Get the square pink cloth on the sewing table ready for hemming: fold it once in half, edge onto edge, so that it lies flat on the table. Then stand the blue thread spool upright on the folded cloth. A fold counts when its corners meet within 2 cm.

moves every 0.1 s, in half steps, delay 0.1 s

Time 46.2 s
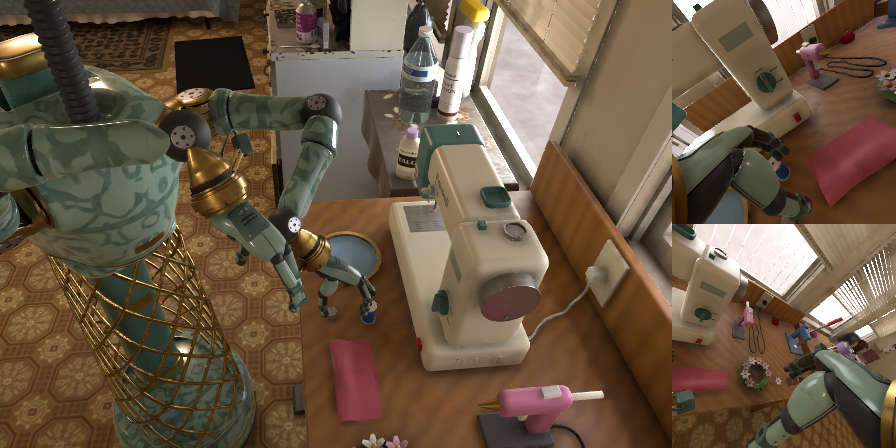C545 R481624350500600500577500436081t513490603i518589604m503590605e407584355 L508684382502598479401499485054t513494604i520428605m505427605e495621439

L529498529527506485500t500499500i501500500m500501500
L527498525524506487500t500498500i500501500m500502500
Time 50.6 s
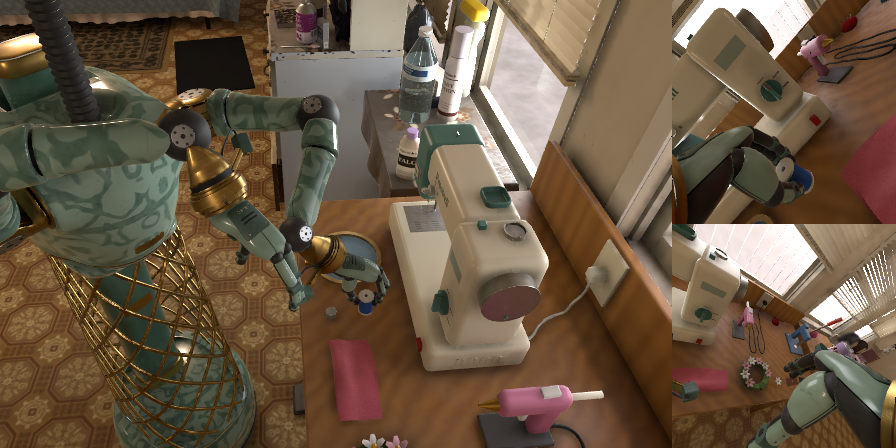C545 R481624351500600500577500436081t513490603i518589604m503590605e407585355 L517683385514599501401514492019t512479604i520447606m505447605e494619435

L485502416
L485506416
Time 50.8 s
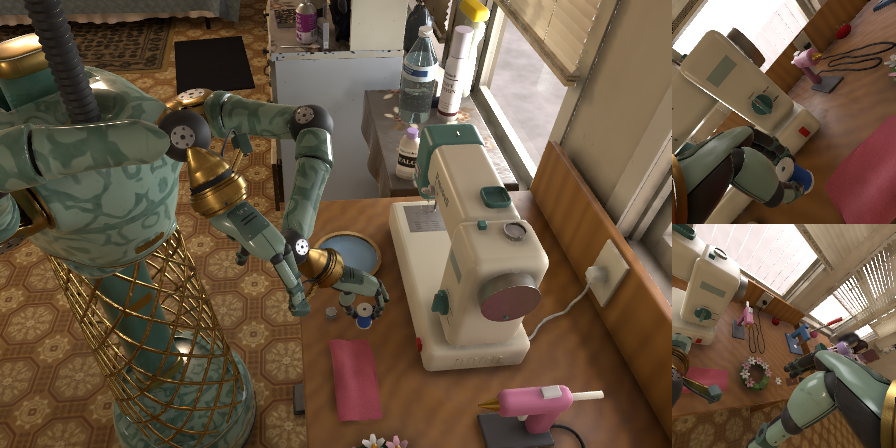C545 R481624350500600500577500436081t513490603i518589604m503590605e407585355 L515682376513599501401514492019t512479604i520447606m505447605e491619428

L485508424
L488516442
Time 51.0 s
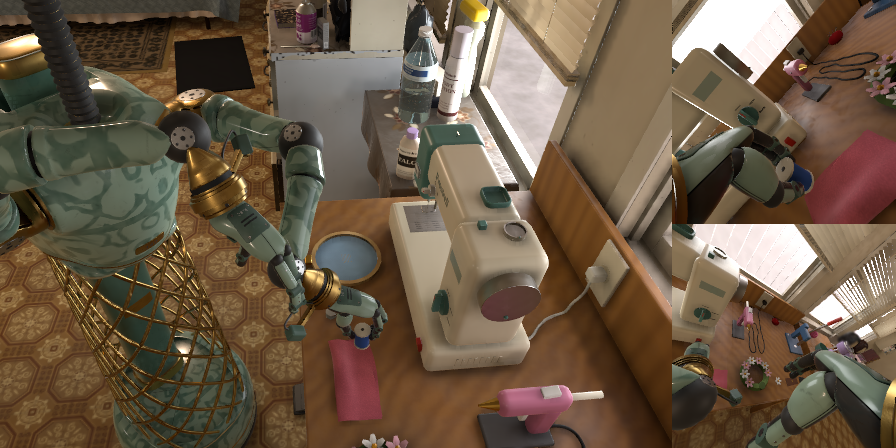C545 R481624350500600500577500436081t513490603i518589604m503590605e407585355 L514683367513599502401513492019t512479604i520447606m505447605e487622419

L491528464
L495534484
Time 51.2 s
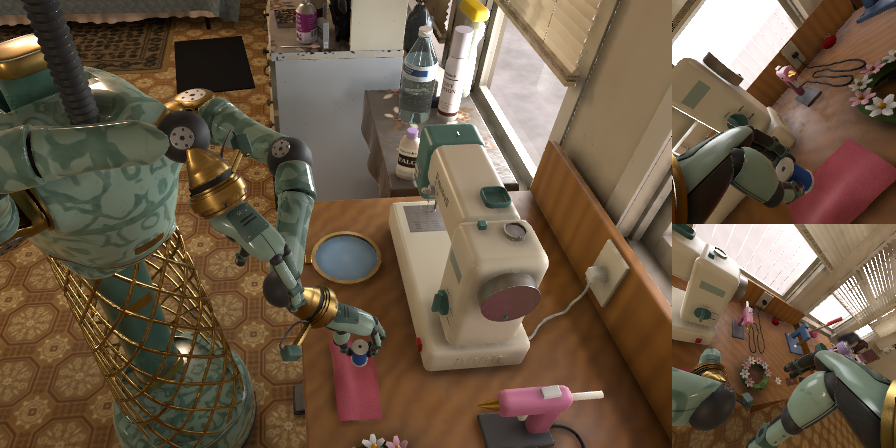C545 R481624350500600500577500436081t513490603i518589604m503590605e407584355 L513685361513599502401513492019t512479604i520447606m505447605e483625413

L500532498
L498520502t503485496
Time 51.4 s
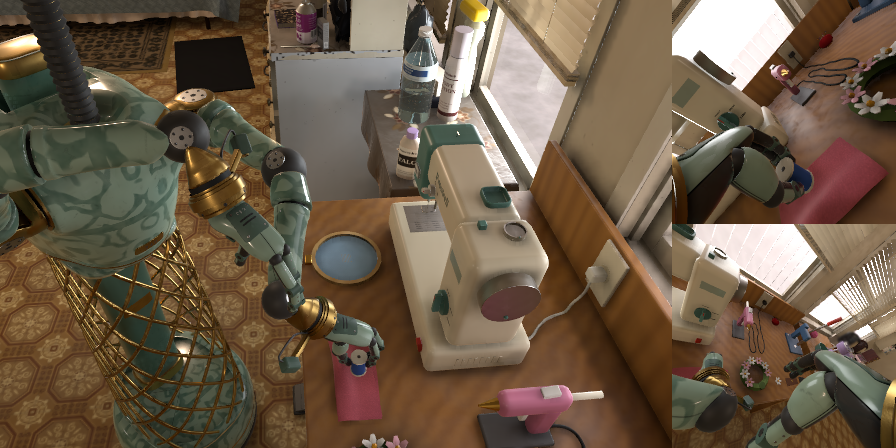C545 R480624350500600500577500436081t513490603i518589604m503590605e407584355 L513689359514599502401514492019t512479604i520447606m505447605e481628410

L498506504
L498500504
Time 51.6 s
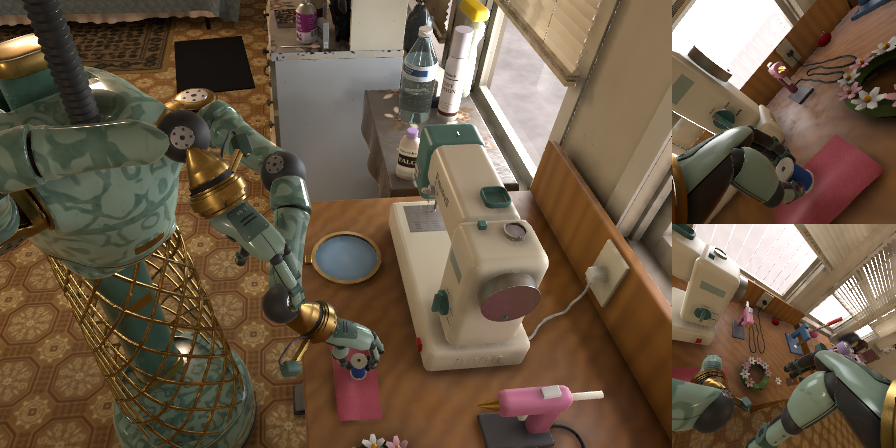C545 R481624350500600500577500436081t513490603i518589604m503590605e407584355 L513691359514599501401514492019t513479604i520446606m505447605e480630410

hold
hold
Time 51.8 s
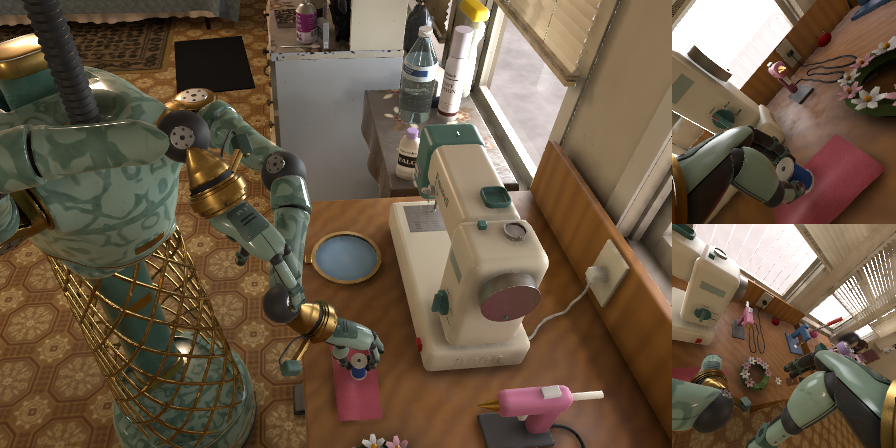C545 R481624350500600500577500436081t513490603i518589604m503590605e407584355 L513691359514599501401514492019t513479605i520446606m505447605e480630410

hold
L498498504
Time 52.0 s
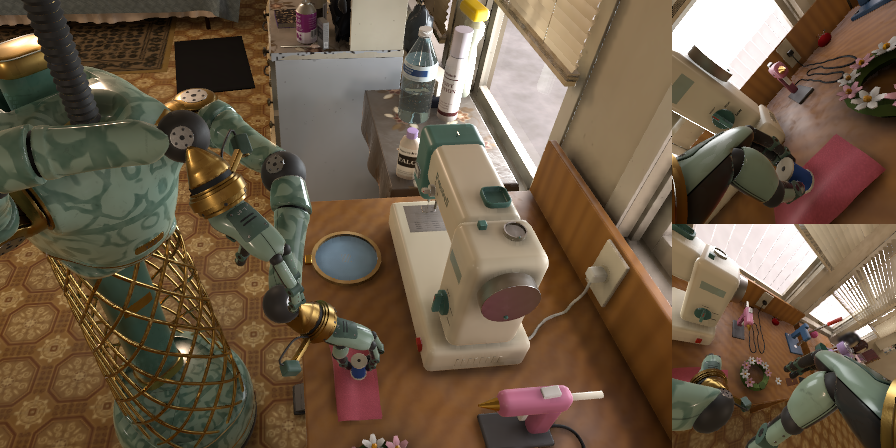C545 R481624350500600500577500436081t513490603i518589604m503590605e407584355 L513691359514599501401514492019t513479605i520446606m505447605e480630410

L498498506
hold
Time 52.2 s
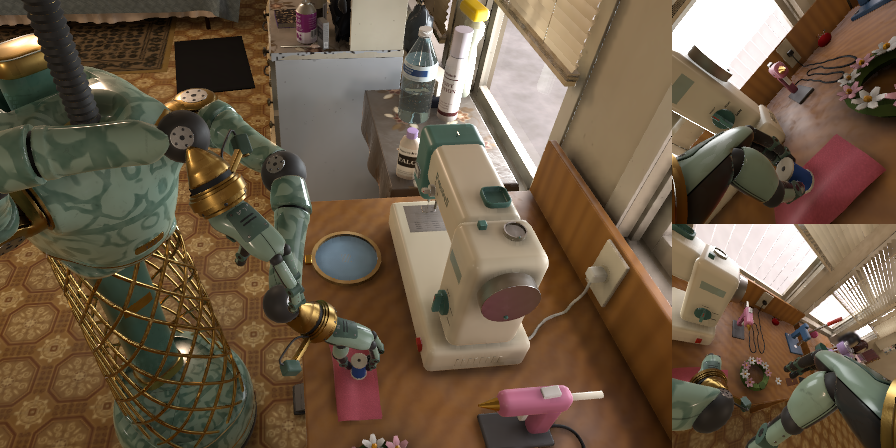C545 R481624350500600500577500436081t513490603i518589604m503590605e407584355 L513691360514599501401514492019t513479605i520446606m505447605e480630410

hold
hold
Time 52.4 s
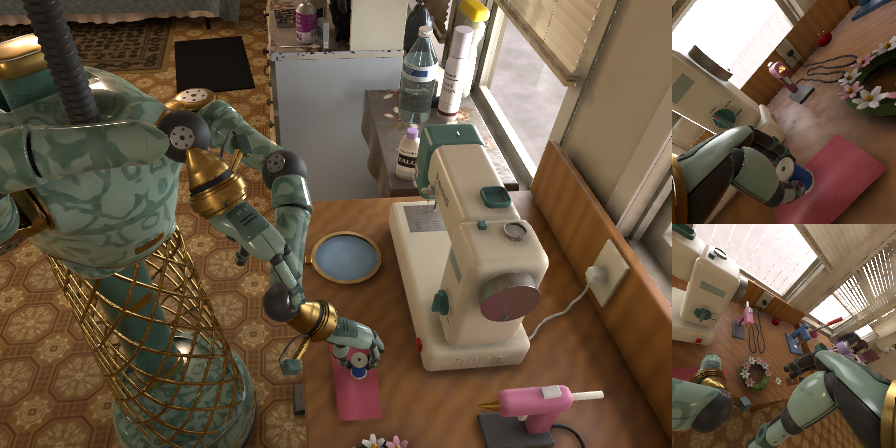C545 R481624350500600500577500436081t513490603i518589604m503590605e407584355 L513691360514599501401514492019t513479605i520446606m505447605e481630410

L498506502
L498514502
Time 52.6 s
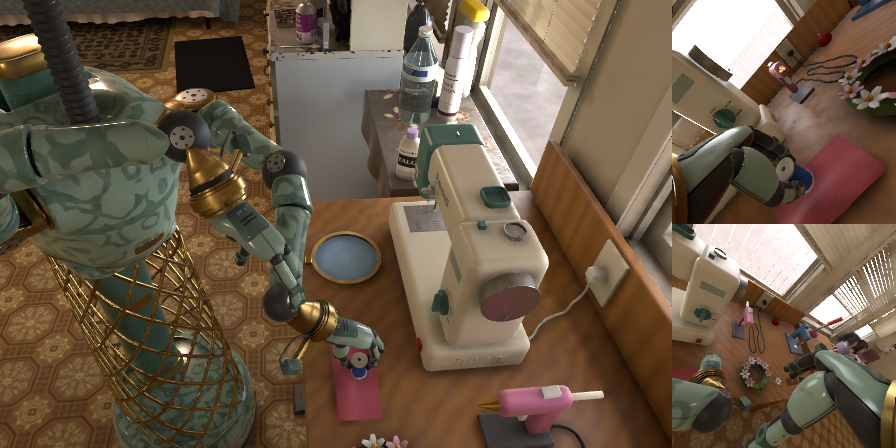C545 R481624350500600500577500436081t513490603i518589604m503590605e407584355 L513691360514599501401514492019t513479605i520446606m505447605e481630410

L496516504
L496514504
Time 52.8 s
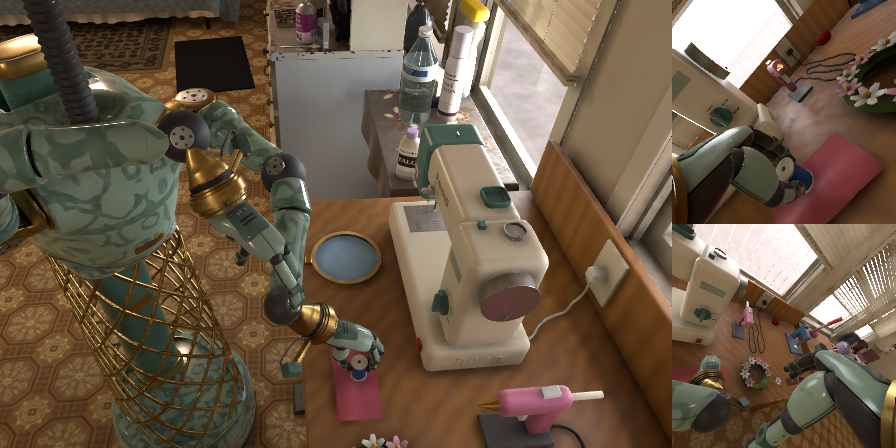C545 R481624350500600500577500436081t513490603i518589604m503590605e407584355 L513693360514599501401514492019t513479605i520446606m505447605e480631410

L498508502
L498502502
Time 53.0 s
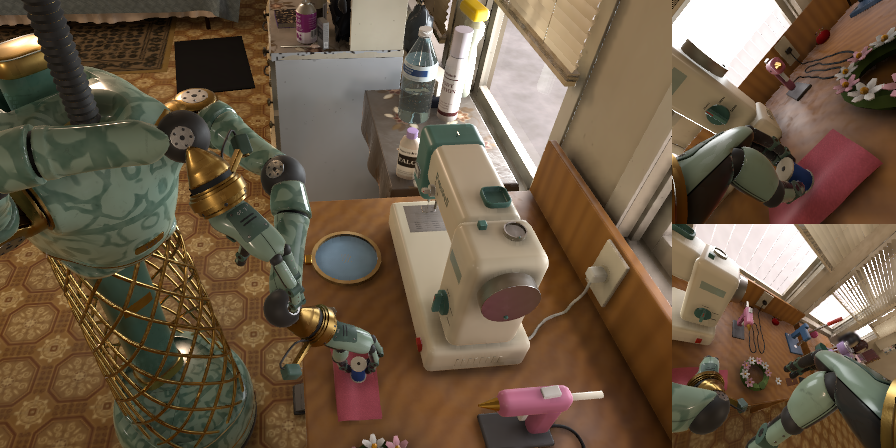C545 R481624350500600500577500436081t513490603i518589604m503590605e407584355 L513694360514599501401514492019t513479605i520446606m505447605e480632410

hold
hold
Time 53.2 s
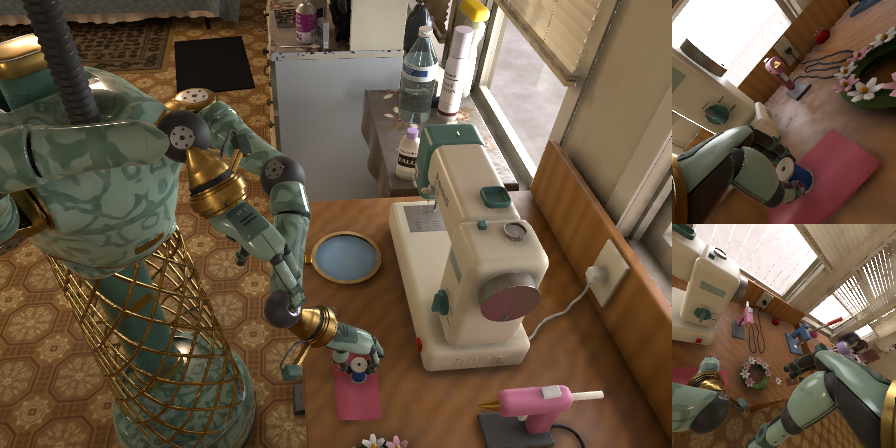C545 R481624350500600500577500436081t513490603i518589604m503590605e407584355 L513695360514599501401514492019t513479605i520446606m505447605e480632410

hold
Lt501489497i499507498m500504499
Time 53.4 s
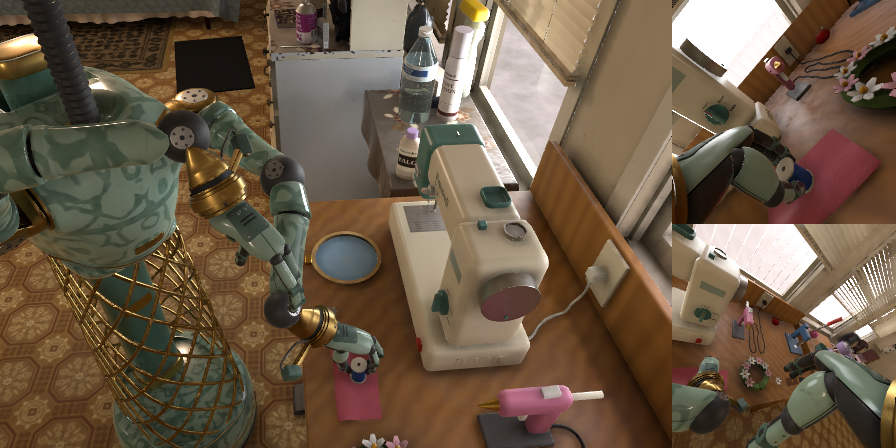C545 R481624350500600500577500436081t513490603i518589604m503590605e407584355 L513695360514599501401514492019t513479605i520446606m505447605e480632410

Lt500496500i500502500m500501500
Lt500501500i500499500m500499500
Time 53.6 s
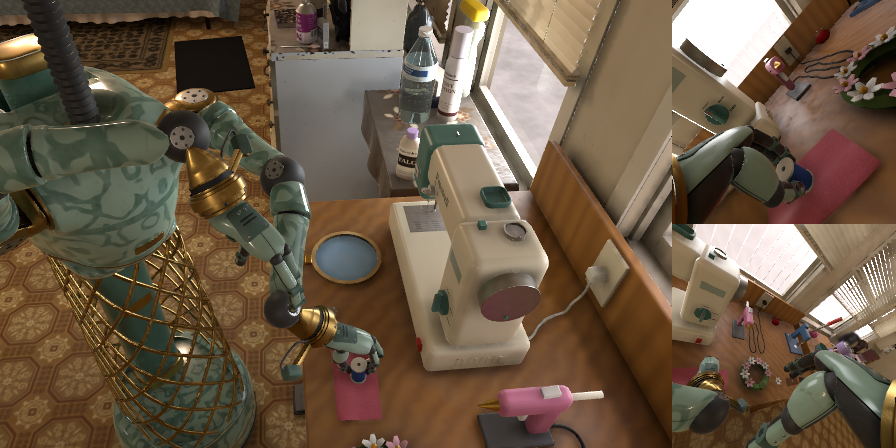C545 R481624350500600500577500436081t513490603i518589604m503590605e407584355 L513694360514599501401514492020t513479605i521446606m506447605e480632410

Lt500502500i500498500m500498500
Lt500503500i500497500m500497500
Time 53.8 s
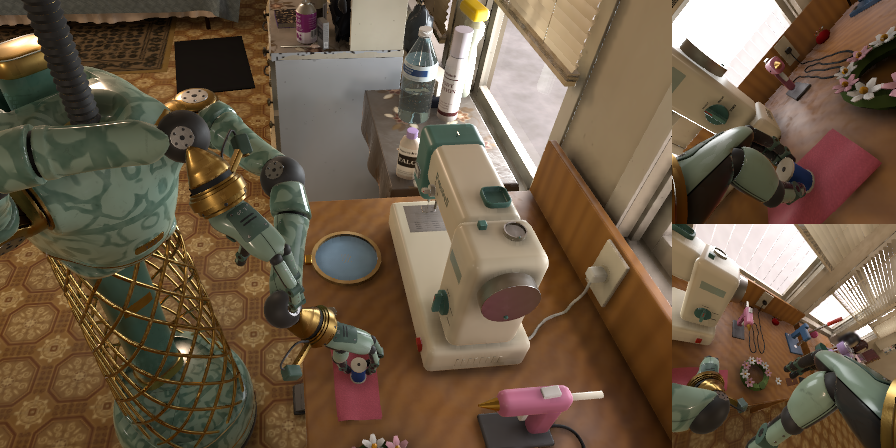C545 R481624350500600500577500436081t513490603i518589604m503590605e407584355 L513694360514599501401514492022t513481605i521445606m506446605e480632410

Lt500504500i500496500m500496500
Lt500511500i499487500m500487500
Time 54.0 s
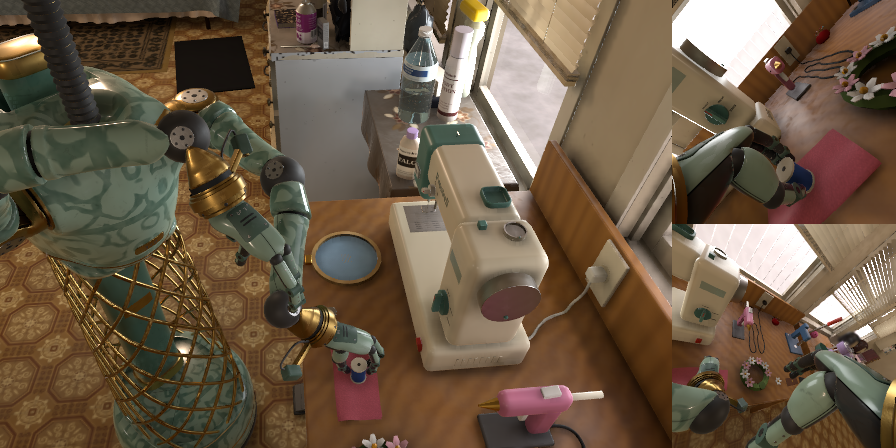C545 R481624350500600500577500436081t513490603i518589604m503590605e407584355 L513694360514599501401514492025t513482605i521444606m506444605e480632410

Lt500508500
hold
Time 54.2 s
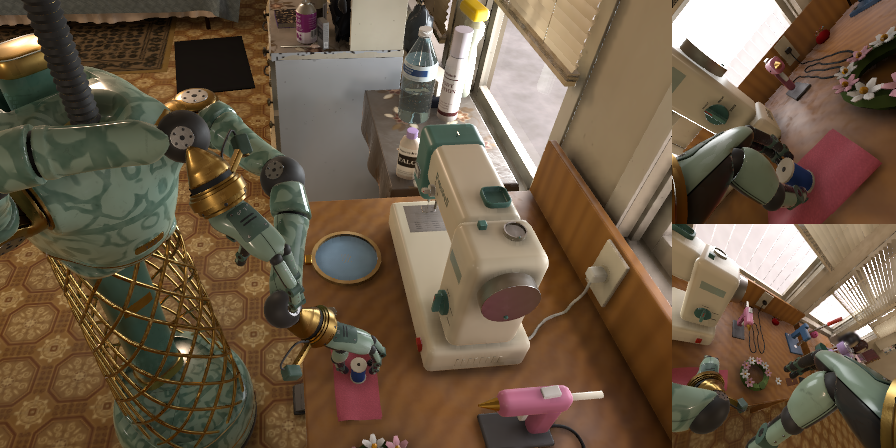C545 R481624350500600500577500436081t513490603i518589604m503590605e407584355 L513694360514599501401514492037t513487605i520437606m506438605e480632410

Li500497499
Lt500500499
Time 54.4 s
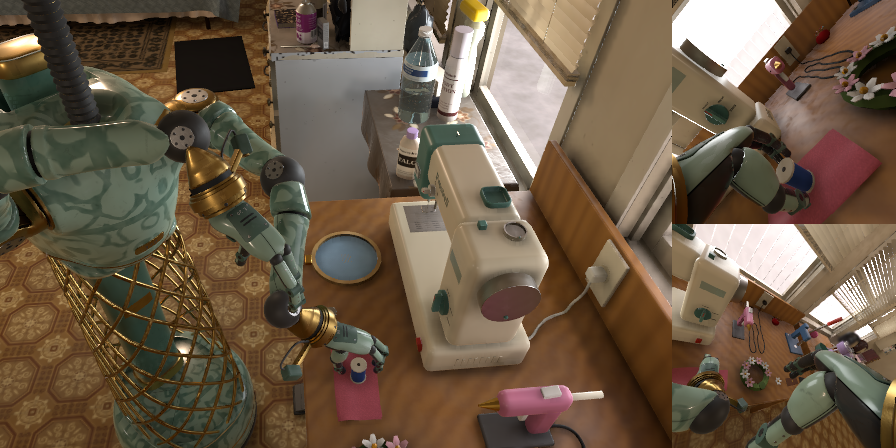C545 R481624350500600500577500436081t513490603i518589604m503590605e407584355 L513694360514599501401514492045t513490605i520432606m506432605e480632410

hold
L496496504
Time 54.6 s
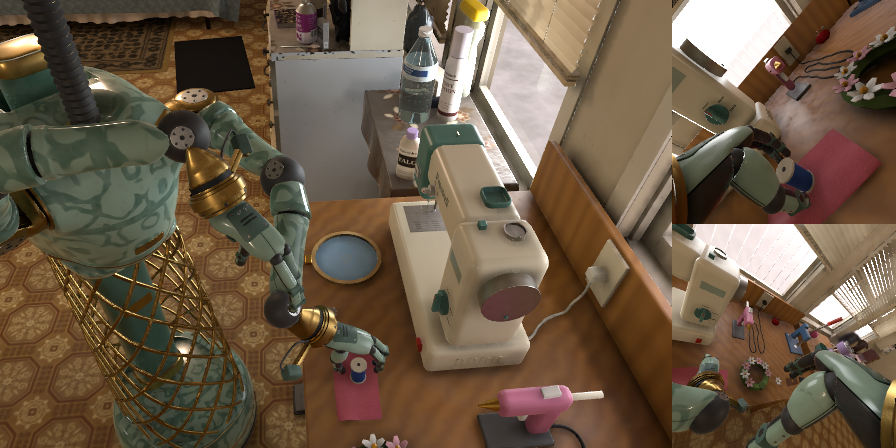C545 R481624350500600500577500436081t513490603i518589604m503590605e407584355 L513694360514599501401514492046t513490604i520432605m506432605e480632410

L496484504
L498470504
